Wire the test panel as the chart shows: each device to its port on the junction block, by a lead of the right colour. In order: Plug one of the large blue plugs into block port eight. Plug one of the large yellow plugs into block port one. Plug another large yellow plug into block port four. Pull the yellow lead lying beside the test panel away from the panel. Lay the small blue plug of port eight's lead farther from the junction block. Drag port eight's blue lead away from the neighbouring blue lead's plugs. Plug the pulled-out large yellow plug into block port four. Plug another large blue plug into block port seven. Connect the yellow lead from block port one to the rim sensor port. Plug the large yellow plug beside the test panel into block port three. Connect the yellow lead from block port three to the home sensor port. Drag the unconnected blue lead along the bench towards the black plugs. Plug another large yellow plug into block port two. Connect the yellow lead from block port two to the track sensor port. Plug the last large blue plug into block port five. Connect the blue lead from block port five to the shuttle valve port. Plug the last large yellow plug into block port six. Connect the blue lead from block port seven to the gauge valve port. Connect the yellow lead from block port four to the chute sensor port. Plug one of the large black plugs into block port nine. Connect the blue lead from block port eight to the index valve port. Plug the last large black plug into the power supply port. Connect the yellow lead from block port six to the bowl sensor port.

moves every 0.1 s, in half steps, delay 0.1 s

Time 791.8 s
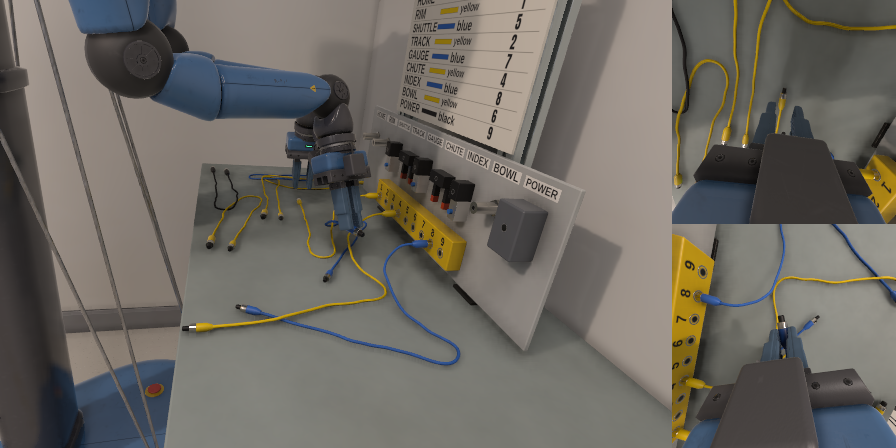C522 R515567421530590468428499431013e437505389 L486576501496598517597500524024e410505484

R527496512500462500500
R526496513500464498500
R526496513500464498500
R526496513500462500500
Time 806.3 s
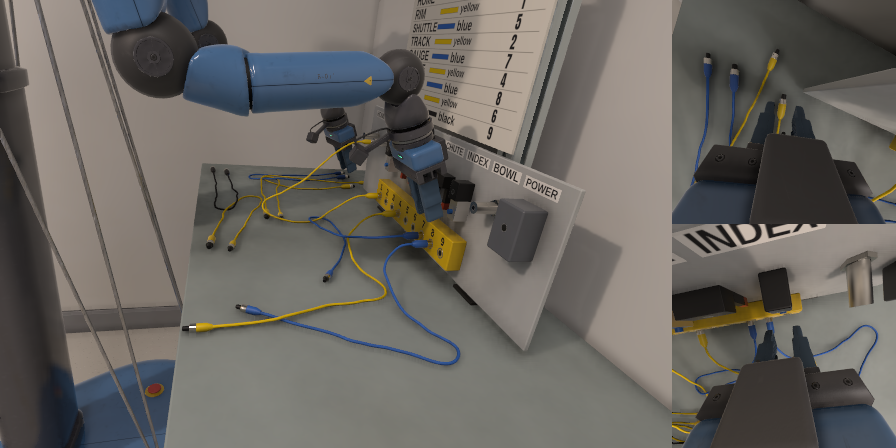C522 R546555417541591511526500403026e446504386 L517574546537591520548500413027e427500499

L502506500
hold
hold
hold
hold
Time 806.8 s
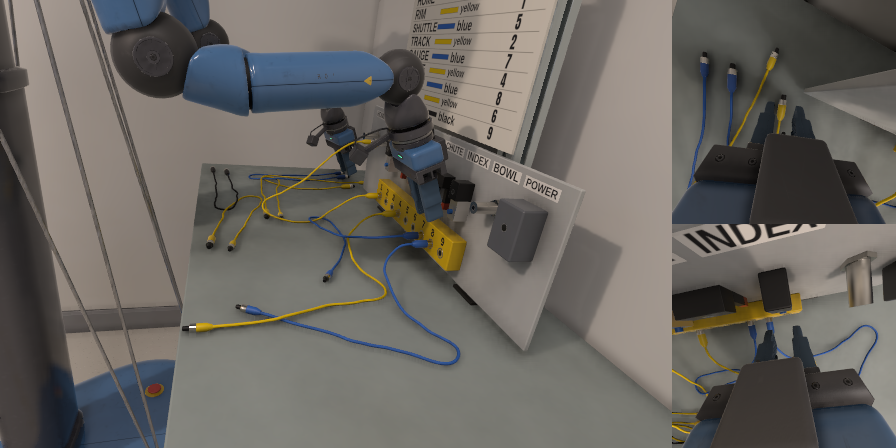C522 R546555417541590511526500403026e446504386 L517575546537591520548500412027e427499499

hold
R498498499
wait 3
L498510500
L498522500
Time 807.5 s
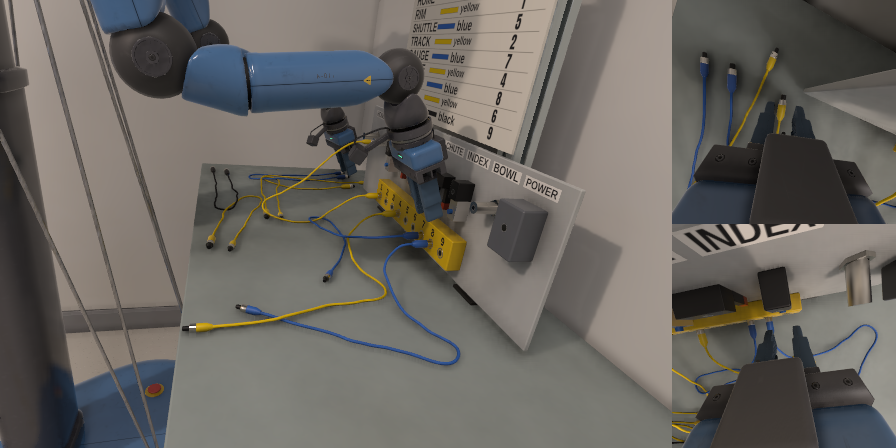C522 R546555417541590511526500403026e446504386 L517575546537591520548500412027e427499499

L498540500
L500552500
L498542500
L500522500
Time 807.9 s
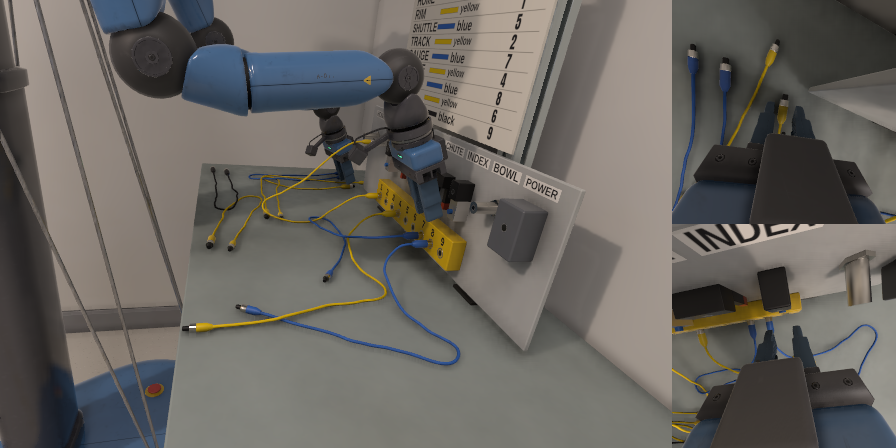C522 R546555417541590511526500403026e446504386 L517583546537591520548500412027e430498501

hold
hold
hold
L500500500500500500473
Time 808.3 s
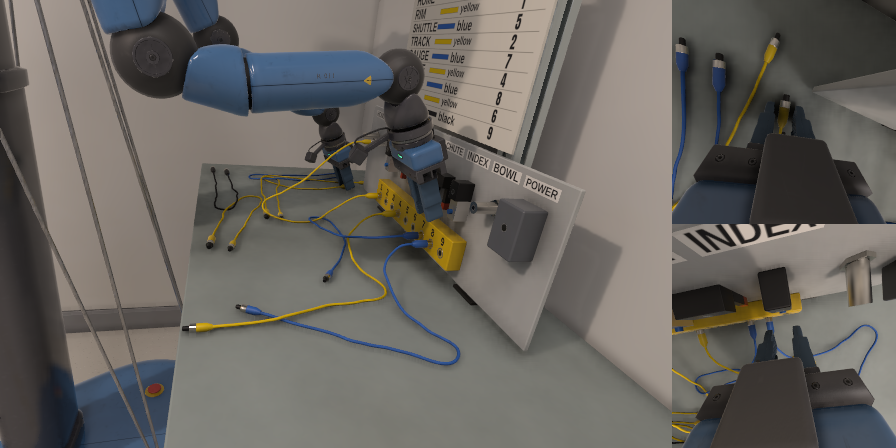C522 R546555417541590511526500403026e446504386 L517586546537591520548500412027e432497501

hold
hold
hold
hold
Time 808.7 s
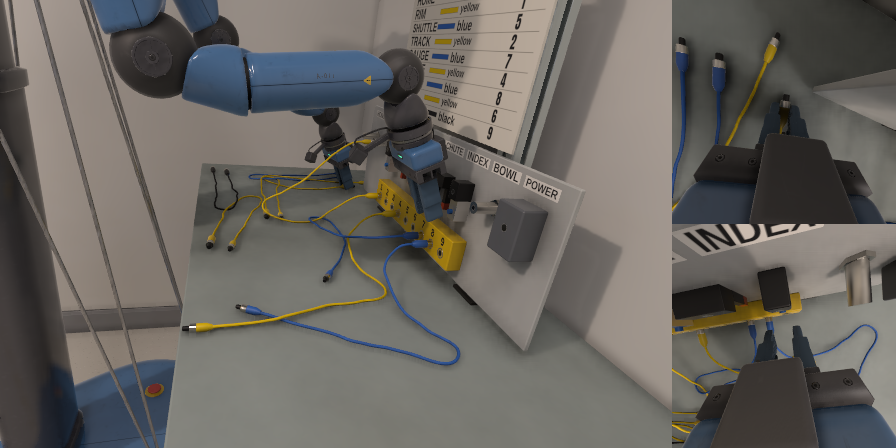C522 R546555417541590511526500403026e446504386 L517586546537591520548500412013e432497501

hold
hold
L500496500
L500490500
L495474497
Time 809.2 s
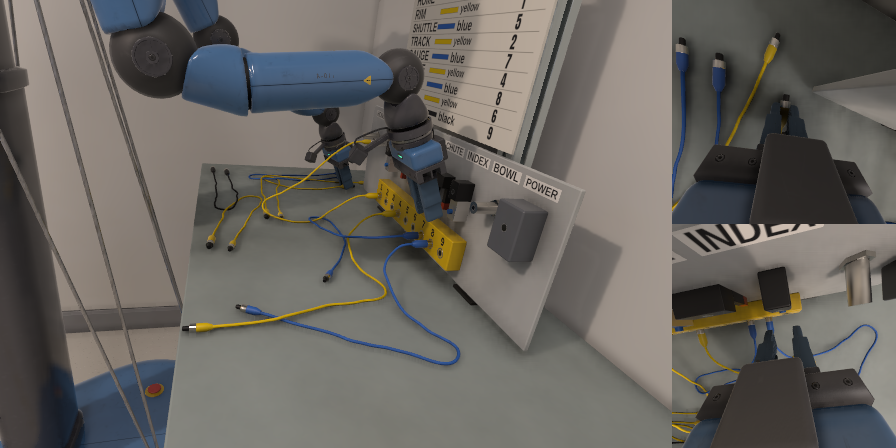C522 R546555417541590511526500403026e446504386 L517586546537591520548500412012e432497501

L490458492
L474446477500502500500
L458440462500504500500
L443440450500506498500
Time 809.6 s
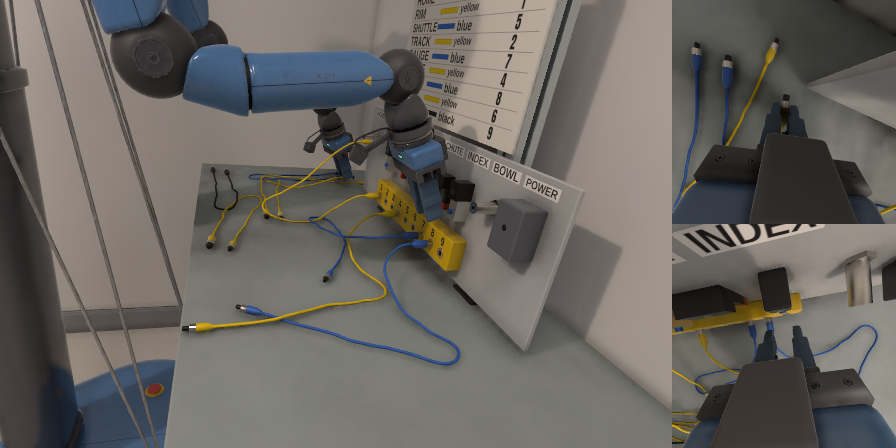C522 R546555417541591511526500403026e446504386 L515578544537591520548500412012e424501497

L435442443500508498500
L435444441500508500500
L440448436500506502500
L452458425500506500500
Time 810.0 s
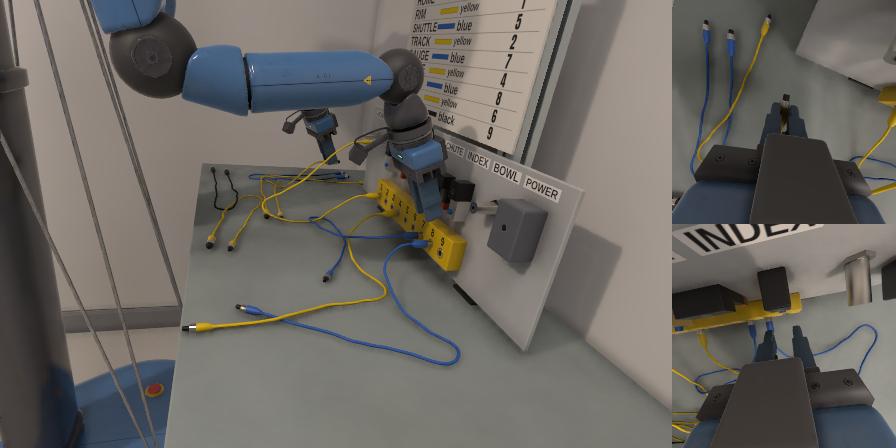C522 R546555417541590511526500403026e446504386 L500563530539590518543500410012e402506486

L462466414500508500500
L470474406500508500500
L479480400500506500500
L495486399498506500500
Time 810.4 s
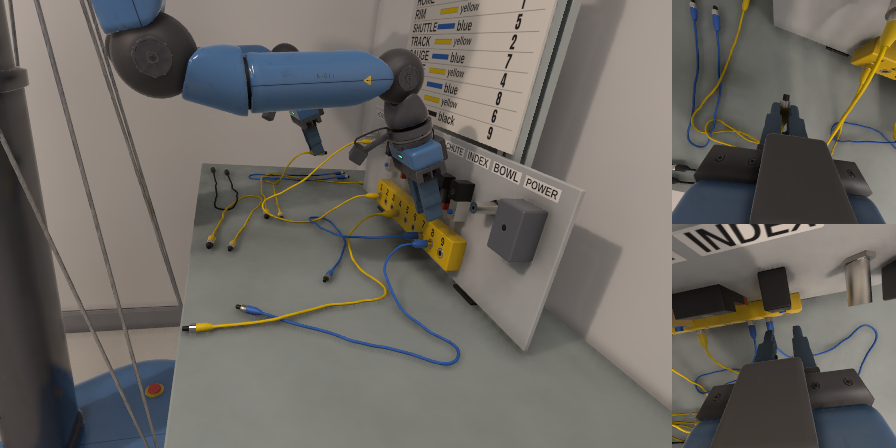C522 R546555417541590511526500403026e446504386 L493556513540590517539500408012e393507482

L514492400498508500500
L531500404498508500500
L547508409498508500500
L563516420500508500500
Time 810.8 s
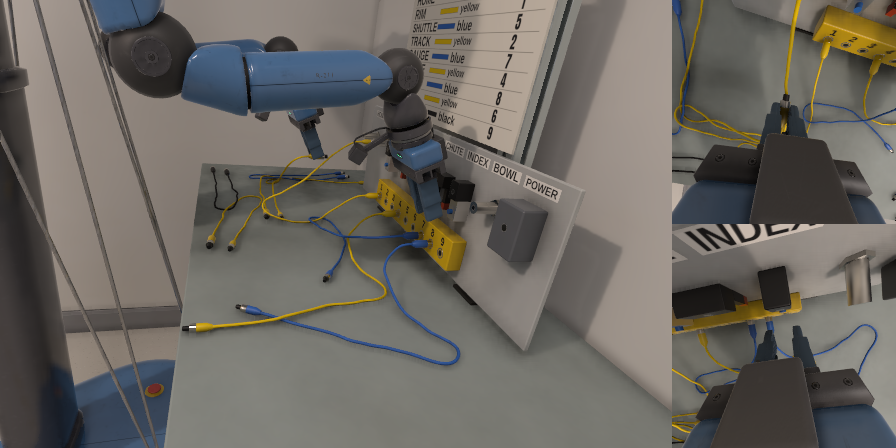C522 R546555417541590511526500403026e446504386 L495554492541590515534500406012e392507483

L574522431500508500500
L580526438498506499500
L580532445498506499500
L574540456
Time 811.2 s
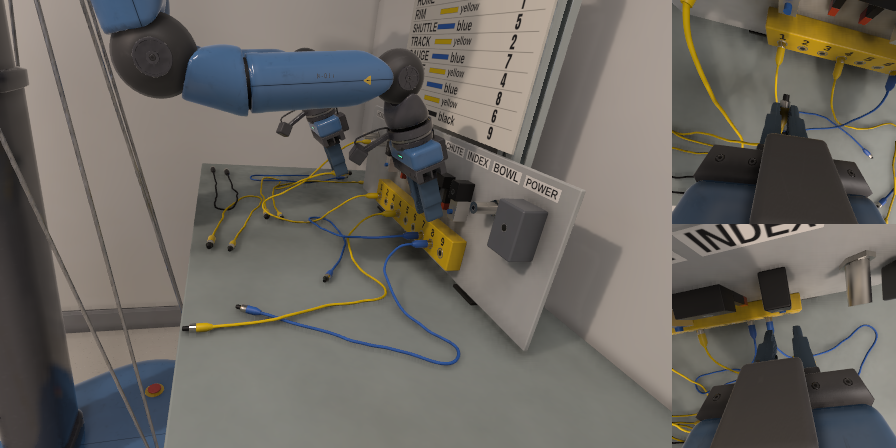C522 R546555417541590511526500403026e446504386 L511559476541590513529500404012e408506481

L565546469500504500500
L549544482
L536538494
L525526502
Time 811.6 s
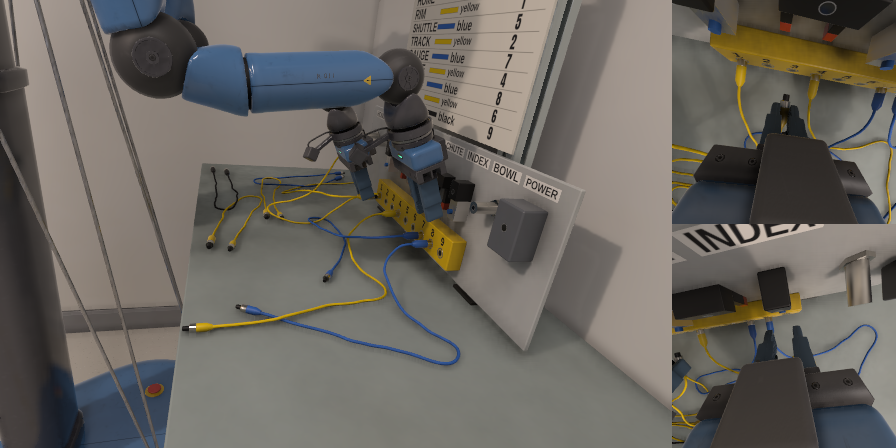C522 R546555417541590511526500403026e446504386 L525568469541590512527501404012e423502477

L522516507
L520508506
L520502506
L517500504
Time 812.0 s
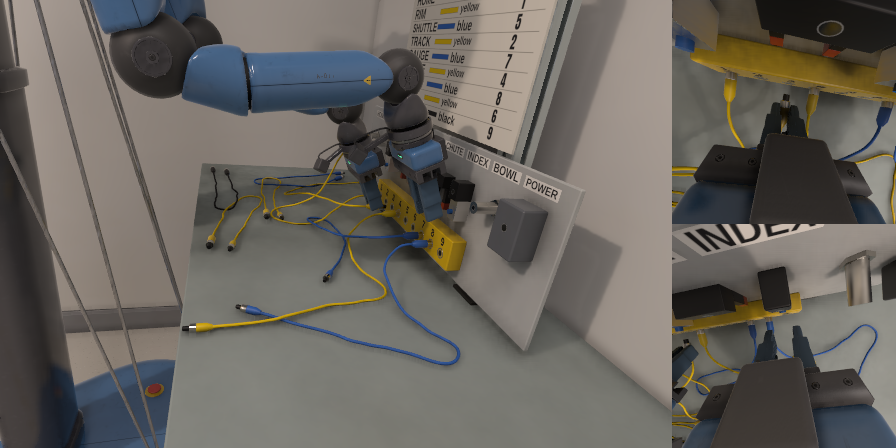C522 R546555417541590511526500403026e446504386 L531573470542590511526500404012e430499477

L515500505
L511500504
L511498504
hold
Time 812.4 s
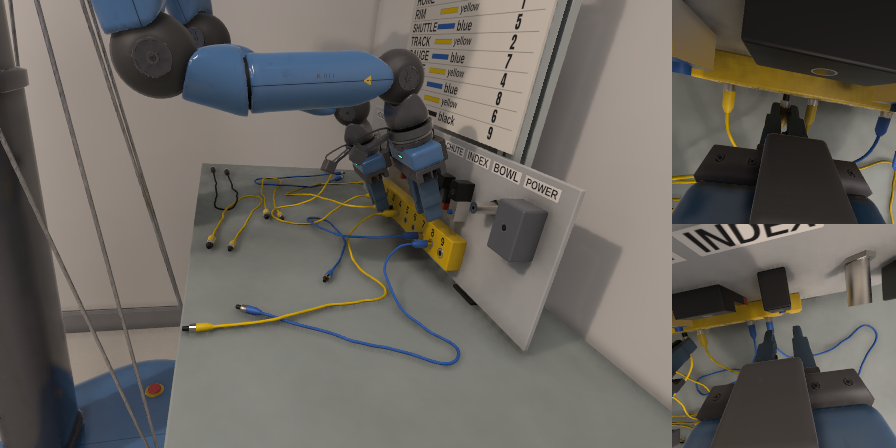C522 R546555417541590511526500403026e446504386 L534573471541590511526500404012e434498476

hold
L506500501
hold
hold
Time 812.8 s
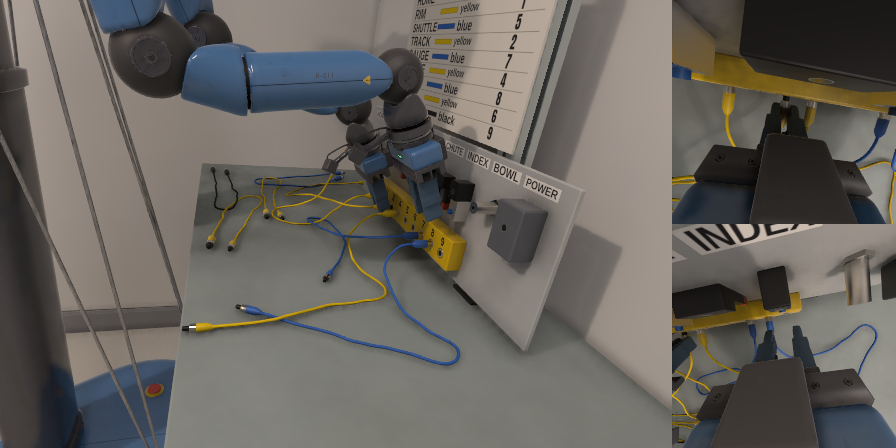C522 R546555417541590511526500403026e446504386 L534573471541590511526500404012e435497476

L509498502
L513498503
L520498506
L524498507
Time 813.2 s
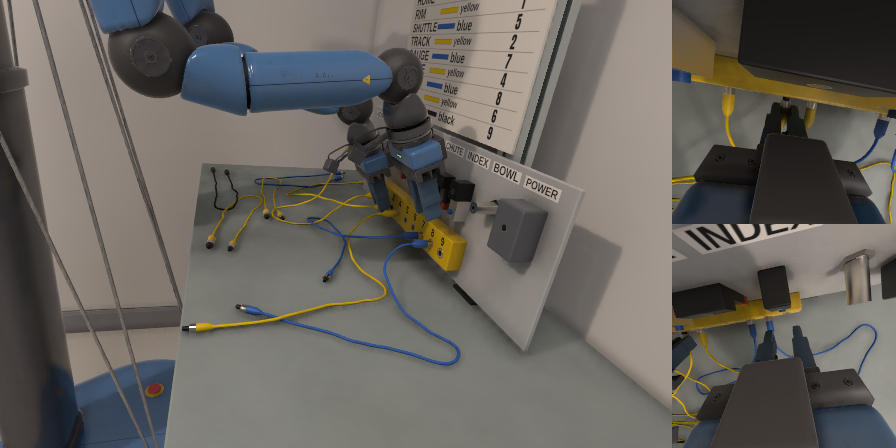C522 R546555416541590511526500403026e446504386 L535573471541591511526500404012e435497476

L520500506
L511500504
L502500501
L498500499
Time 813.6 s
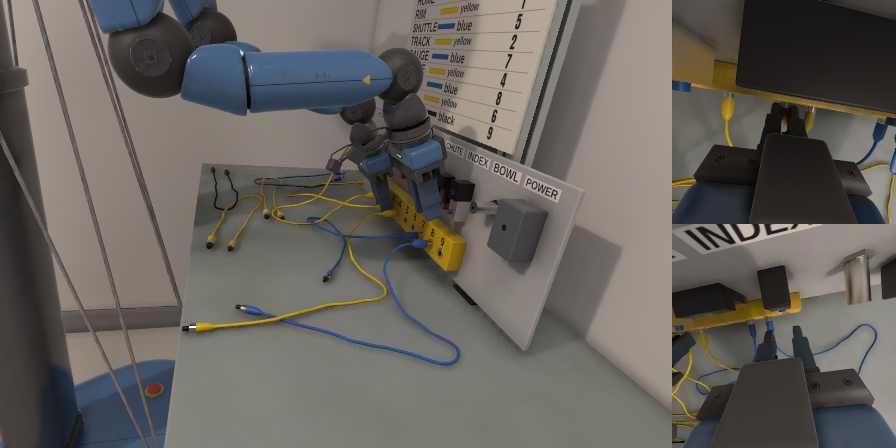C522 R546555416541590511526500403026e446504386 L536573471541591511526500404012e437496476

L496498499
hold
hold
L498498499500500500513
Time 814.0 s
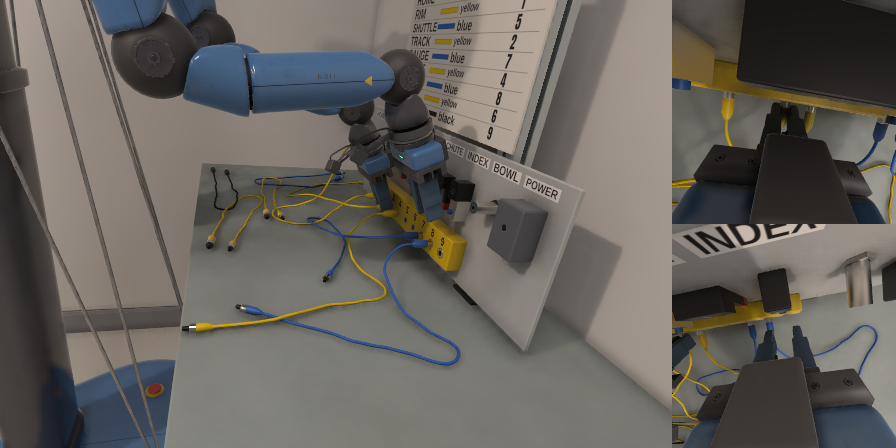C522 R547555417541591511526500403026e446504386 L536573471542590511526500404012e436497476

hold
hold
hold
L498500500
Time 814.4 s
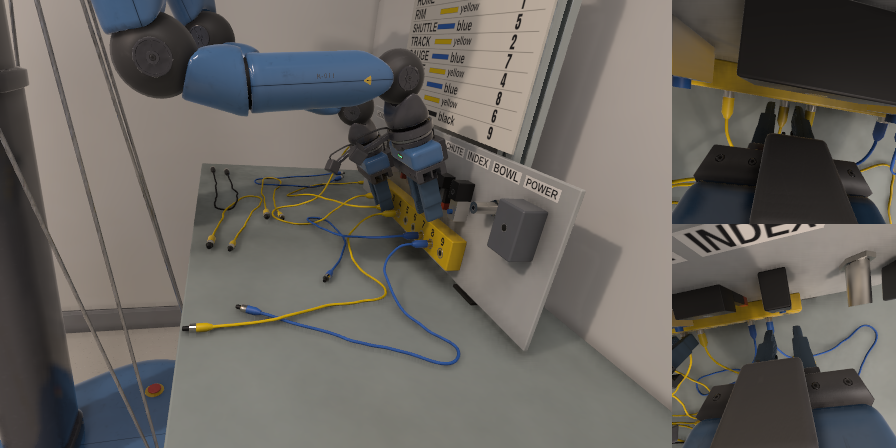C522 R546555417541590511526500403026e446504386 L536573471542590511526500404025e435497476

R496500499 L498496500
R489500498 L496488499
R470498493 L491470498
R452498487 L485448497500498502500
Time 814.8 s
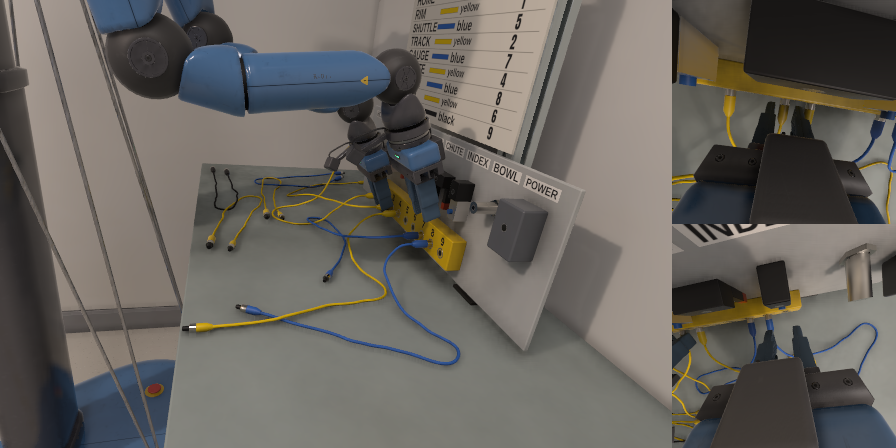C522 R543555416541591511526500403026e443504385 L535570471542590511526500404025e433498477

R441500485 L487424497
R445498486 L489408498500496502500
R463498492 L491402506501494504500
R483500496 L491406516501494506500
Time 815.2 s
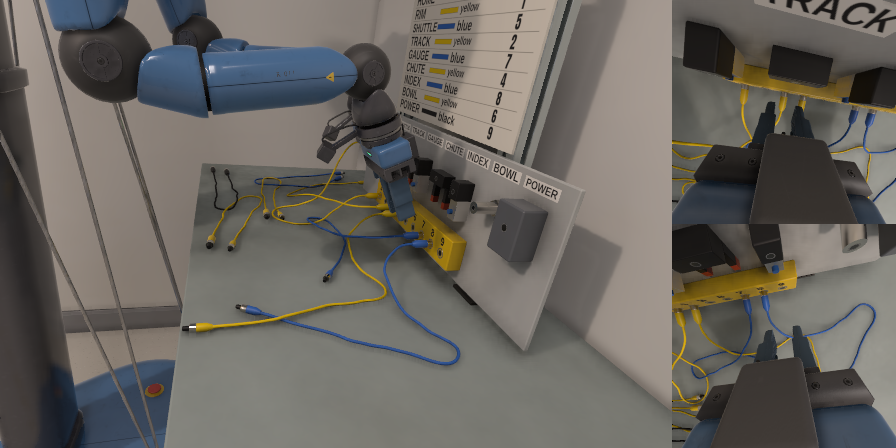C522 R533555413541590511526500403026e434506382 L532554471540591512529500404025e430499477

R496502499 L482422539501492506500
L469440563499492506500
L455460580499494506500
L444474587499494506500
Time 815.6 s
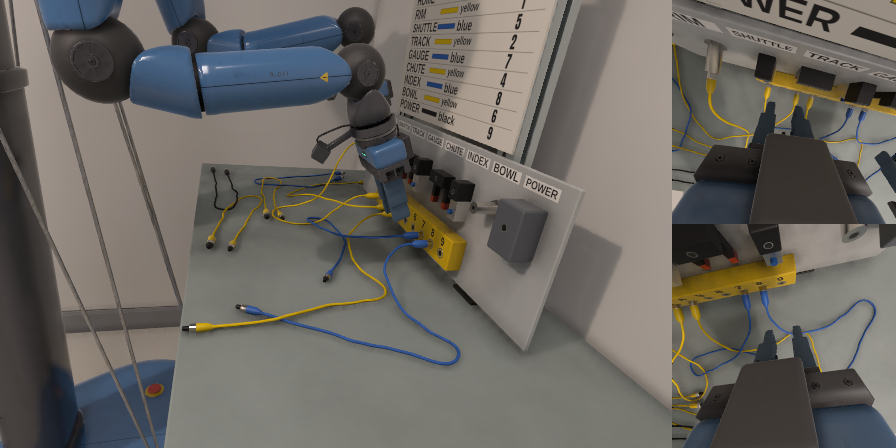C522 R532555413541591511526500403026e432506381 L527538481536592514533502406025e428500479

L439488590499494506500
L437498593499494506500
L437504593499494506500
L439506590499494506500
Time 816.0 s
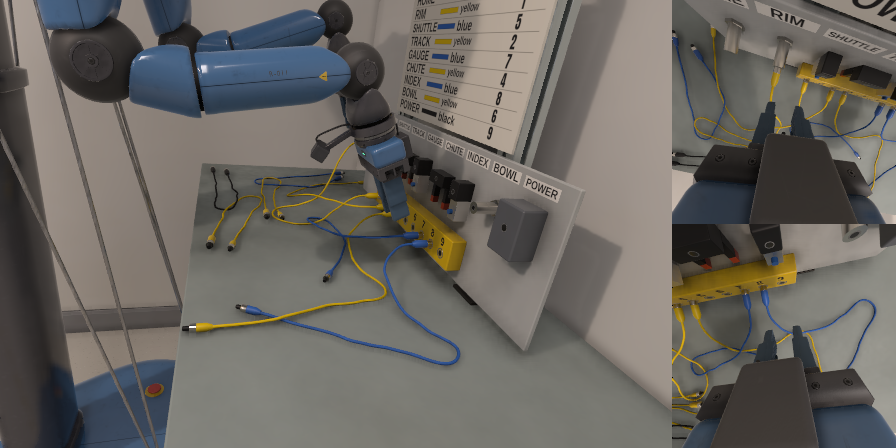C522 R532555413541590511526500403026e432506381 L513536500531594515537502407025e420503484

L438510588499494506500
L438514588497494507500
L439518590497494507500
L441520590499494506500
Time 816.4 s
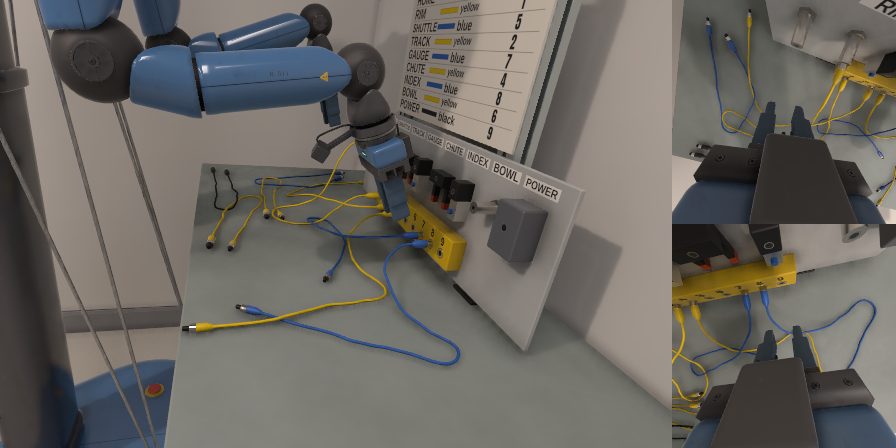C522 R532555413541590511526500403026e432506381 L499538520526595514541502409025e412505488

L440524588499494504500
L442528585497494505500
L442528587497494505500
L445528589497494505500
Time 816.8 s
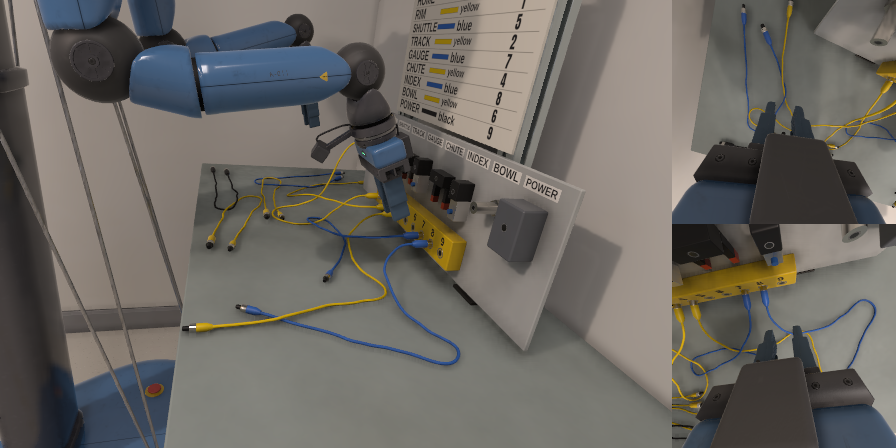C522 R532555413541590511526500403026e432506381 L486544539523597512545501410025e407506490

L445530589499494506500
L444532587499494506500
L444532585497494505500
L444528585497494505500
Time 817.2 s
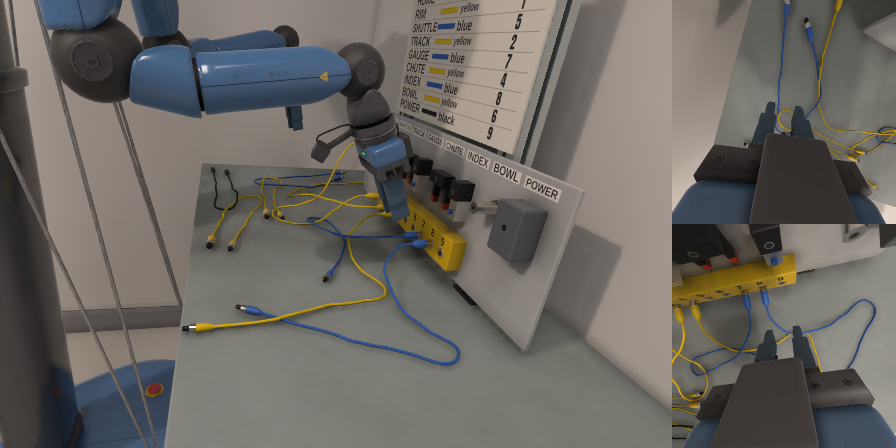C522 R532555413541590511526500403026e432506381 L473551558518598511548501412025e407505494

L448526578497494505500
L458522567499494504500
L473514543
L488506519500498502500
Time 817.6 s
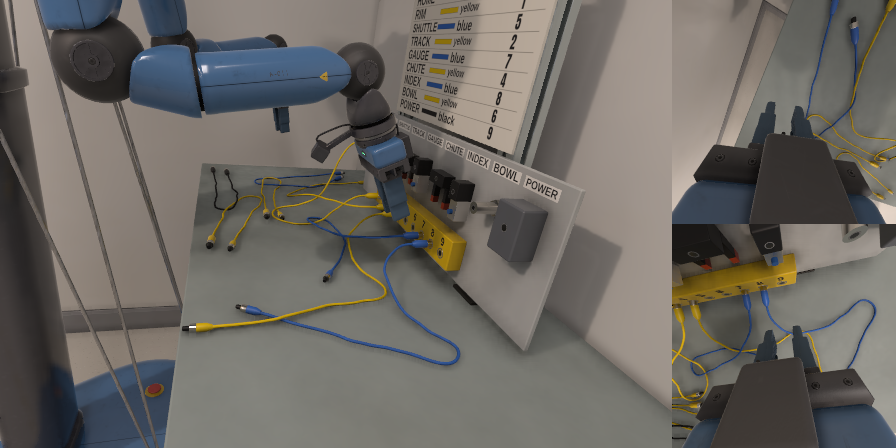C522 R532555413541590511526500403026e432506381 L463556574515598509552500414025e409504502

L495502505
L498498500500500500500
L500498500
hold
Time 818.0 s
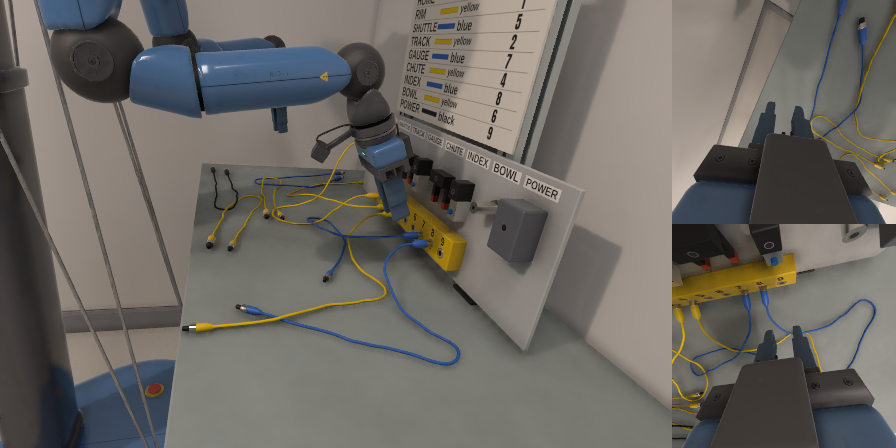C522 R532555413541590511526500403026e432506381 L462557575515598509552500415025e409503503

hold
hold
hold
L502500500
hold
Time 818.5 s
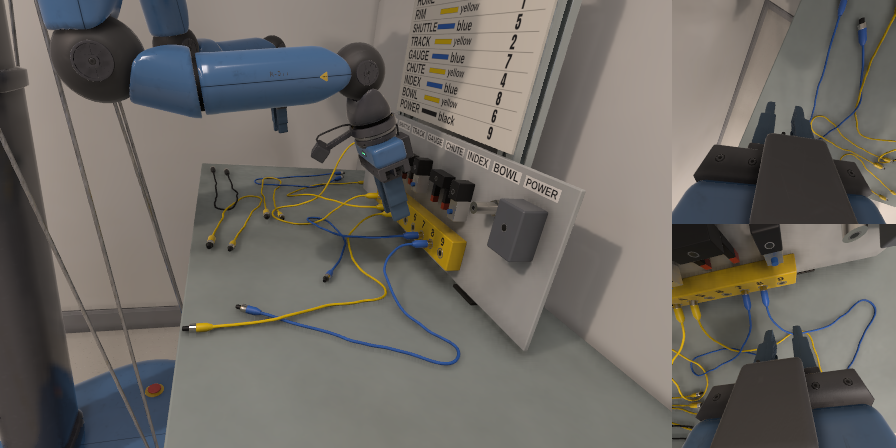C522 R532555413541590511526500403026e432506381 L462557575515598509552500415025e409503503

hold
hold
B499501497
B498504486
B496509472
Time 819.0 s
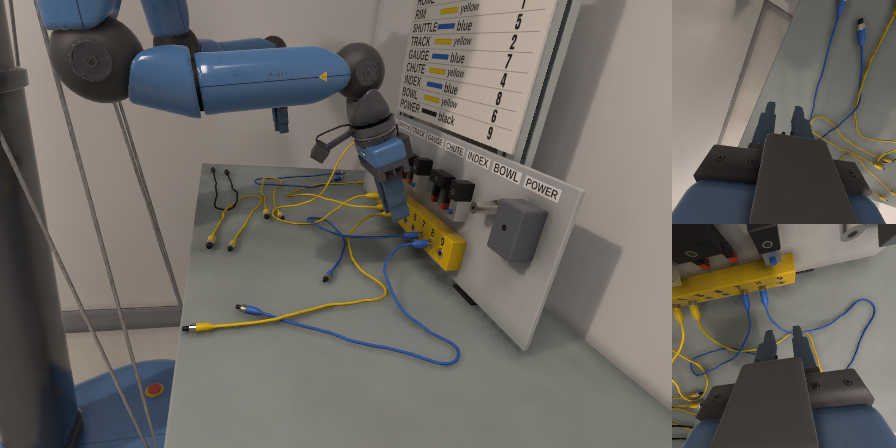C522 R531555412541591511525500403026e431506381 L463557575515598509551500414025e409503503

B493514458
B491517446
B490520437
B489522432
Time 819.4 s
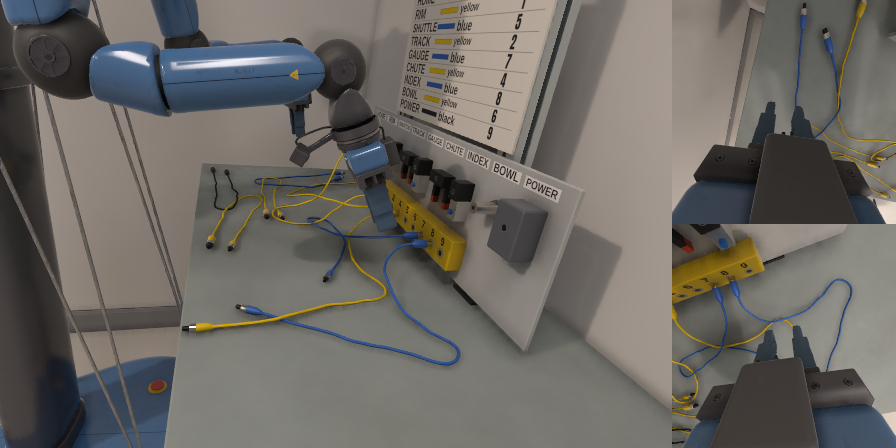C522 R523555398542591505512500401026e422506381 L479557568516598507539500408025e414503505

B489523429
B489522430
B490521434
L500500500 B491518442
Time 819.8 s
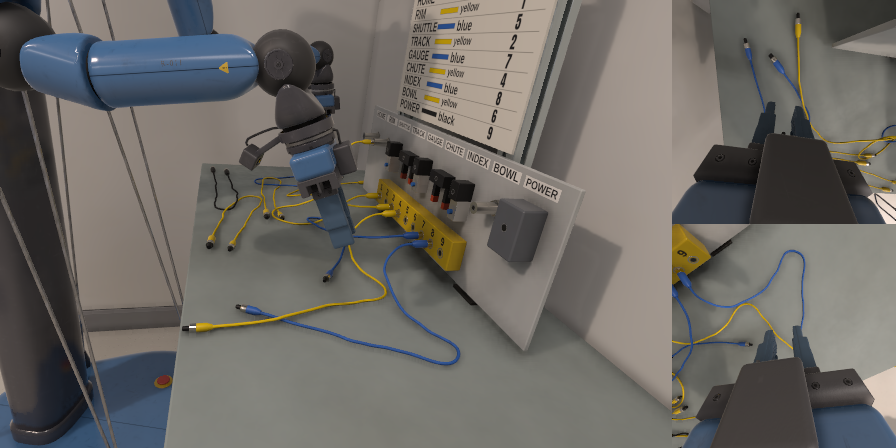C522 R507555379542590496490500400026e405506384 L500557555517598503518500402025e424503507

B493515452
B494511465
B497506480
hold
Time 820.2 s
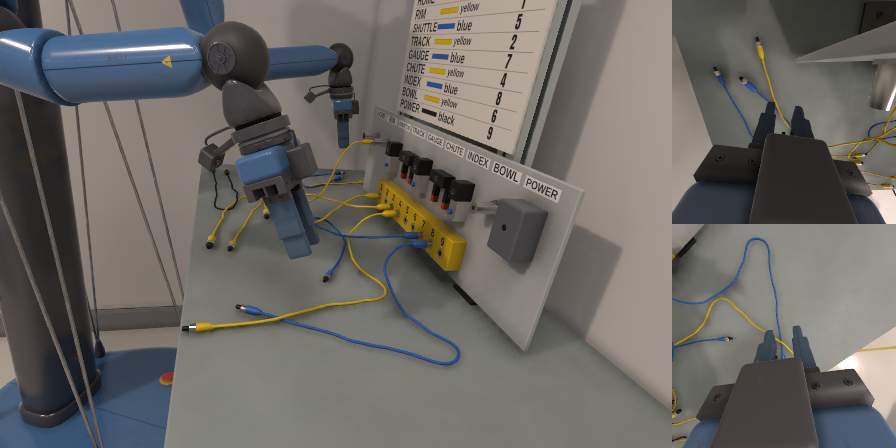C522 R496555369542590490477500403026e394506388 L512557545517598501505500400025e431503507

hold
hold
hold
hold
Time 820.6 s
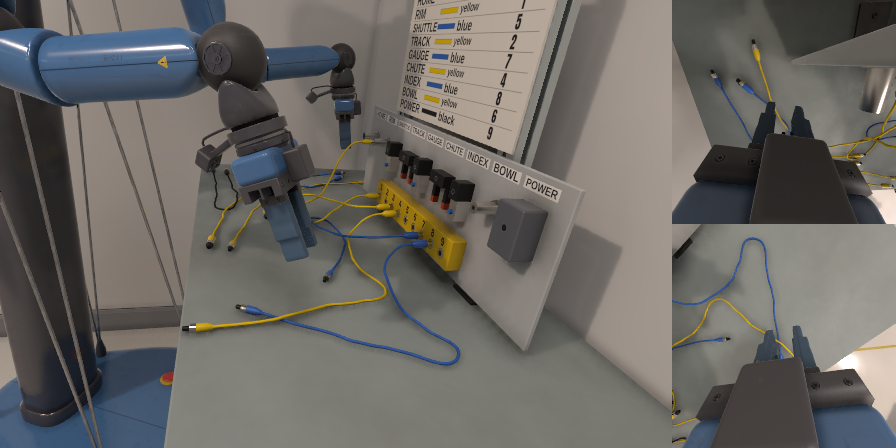C522 R496555368541591490477500403026e393506388 L512557544517598501505500400025e431503506

hold
R500506500e500508500 L500508500e500508500
R500522500e500522500 L500522500e500522500
R500536500e500536500 L500534500e500536500
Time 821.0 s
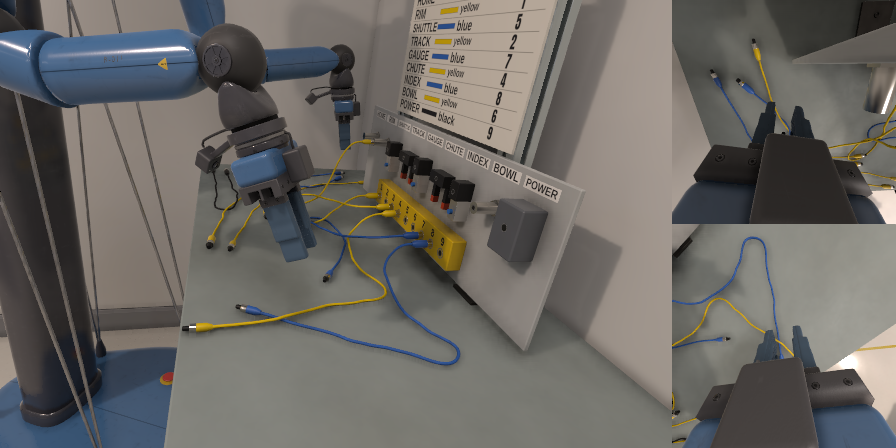C522 R496556368541590490477500403026e393507388 L512558544518598501505500400025e431504506

R500540500e500542500 L500538500e500542500
R500532500e500536500 L500532500e500536500
R500516500e500520500 L500518500e500520500
hold
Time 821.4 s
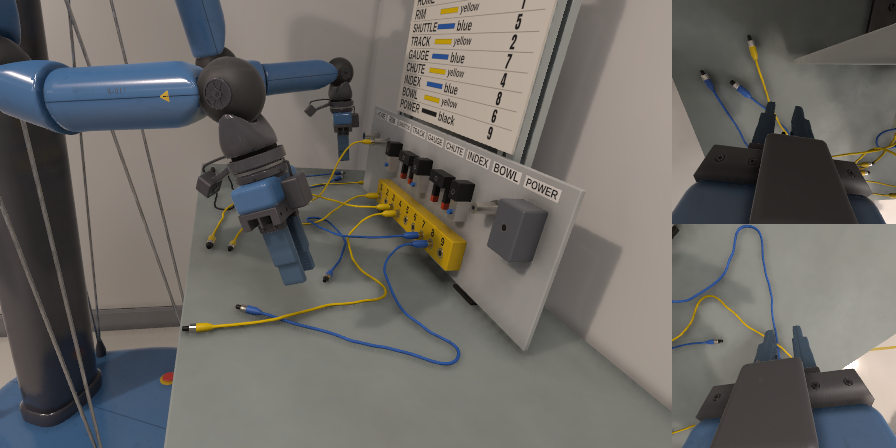C522 R496564368541591490477500403026e393515388 L512566544517598501505500400025e431512506

hold
hold
hold
L503500503
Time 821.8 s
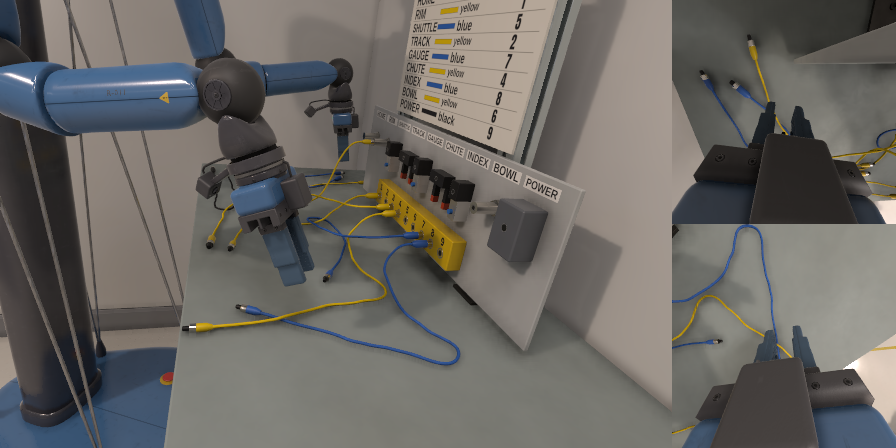C522 R496564368541590490477500403026e393515388 L512566544518598501505500400025e431512506

L507502511500498500500
L519506528500494500500
L531508544500490500500
L542510556500486500500
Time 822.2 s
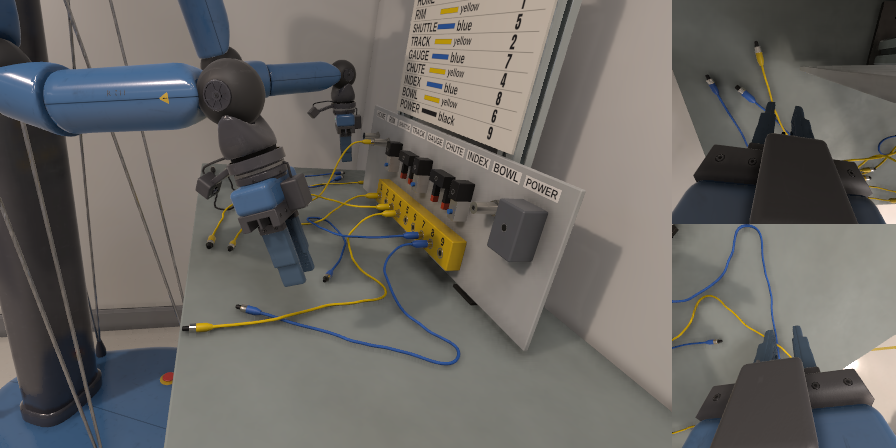C522 R496564368541590490477500403026e393515388 L516567550517598501509500400025e436510510

L549514560500484500500
L549518550500484500500
L545522535500486500500
L533524519502490500500
